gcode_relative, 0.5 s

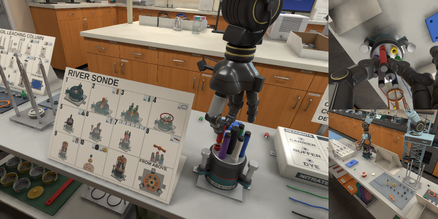R 433 -541 196, 2 -3 -100, 73 -68 3, 9, tips 0 -17 175, 30 95 176, 0 15 178, -30 95 176. Base. Camera 3 -413 480, 86 6 -51, 11 -99 6

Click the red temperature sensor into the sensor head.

G91 G1 X0.1 Y-0.2 Z-8.5 A0.0 B0.0 C0.0 S0.0
